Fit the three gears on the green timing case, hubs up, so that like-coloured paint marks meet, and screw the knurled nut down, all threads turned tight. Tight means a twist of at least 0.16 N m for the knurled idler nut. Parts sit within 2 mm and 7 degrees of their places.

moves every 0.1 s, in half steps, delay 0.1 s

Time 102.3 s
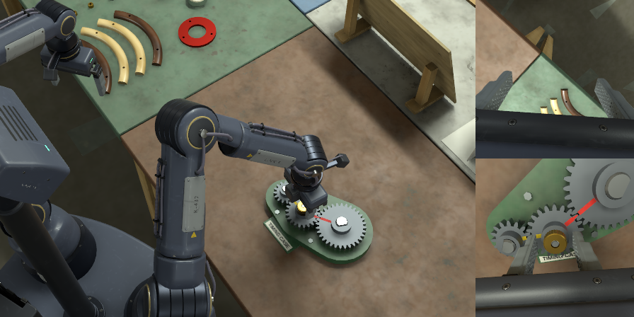C558 R517872449501600500549500413045e460763433 L387830507500600499404500528108e347742447

R499500498500426500500
R498500496500390500500
R498498496500376500500
R501498497501374502500
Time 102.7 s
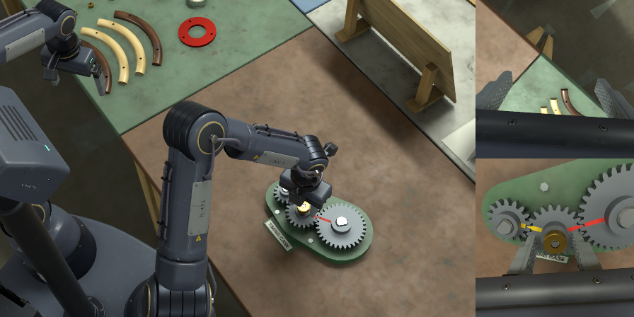C558 R517872449500600500587500451045e464760429 L387830507500600499404500528108e347742447

R502498499501372502500
R499498498500376500500
R499498498502374499500
R498498496501374502500
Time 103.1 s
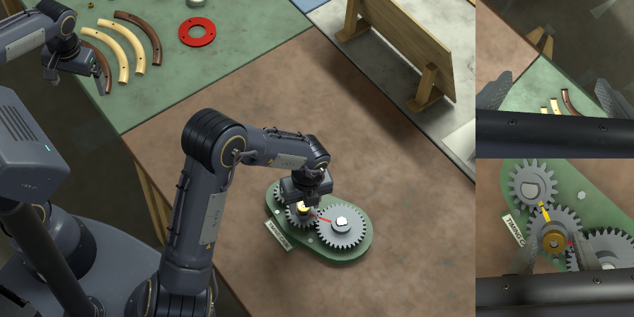C558 R517872449500600500592500539045e473756422 L387830507500600499404500528108e347742447

R499500498501374502500
R499500498500376500500
R499498498500376500500
R498498496500374500500
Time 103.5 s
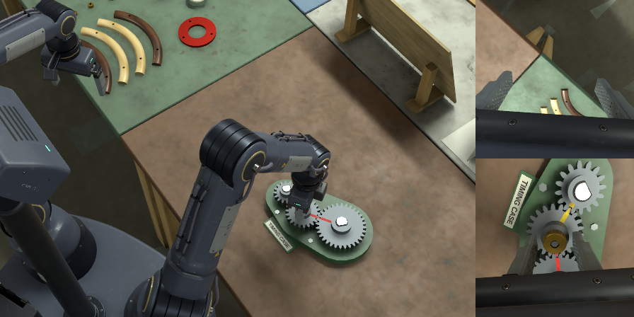C558 R518872449499600500528501596045e481754414 L387830507500600499404500528108e347742447

R499498498500374500500
R499498498500402500500
R499498498500448500500
hold
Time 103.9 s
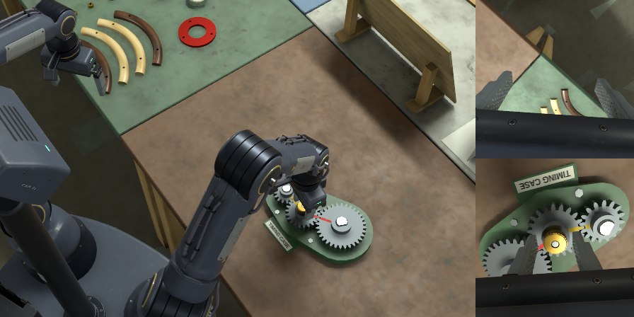C558 R518872449500600499453501588045e488754408 L387830507500600499404500528108e347742447

R497500499
hold
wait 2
R500498500500500500497
hold
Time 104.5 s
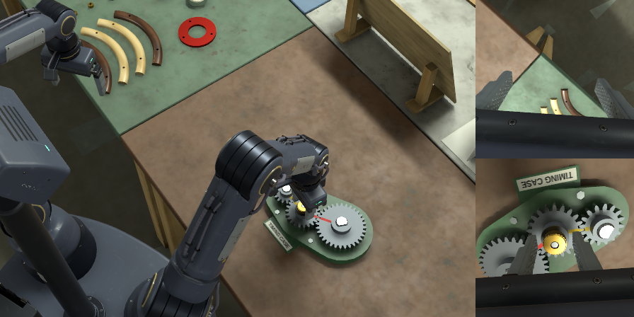C558 R517872449500600499451501587045e488754408 L387830507500600499404500528108e347742447

hold
hold
hold
R499498498501500502497
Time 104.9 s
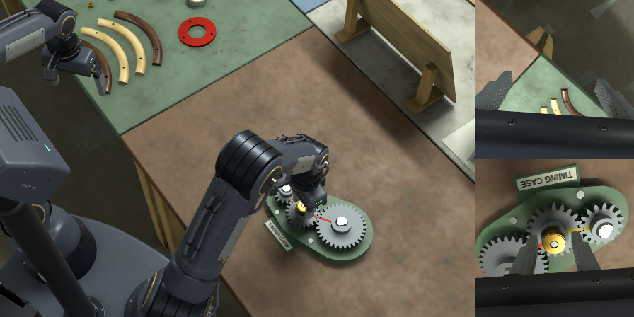C558 R517872449500600499451501587042e488754408 L387830507500600499404500528108e347742447

hold
R501498497500500500497
hold
R499500498500500500497
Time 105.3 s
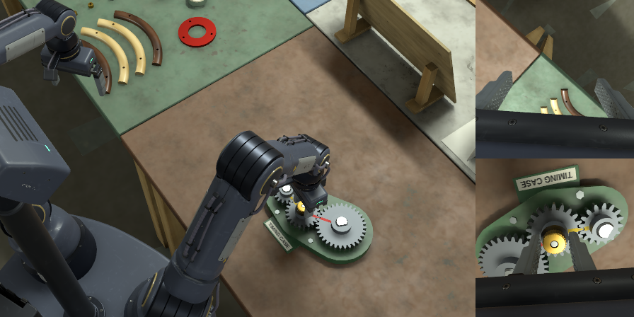C558 R518872449499600499451500587036e488754408 L387830507500600499404500528108e347742447

hold
R499500498500500500497
R499498498
R499498498502500499497
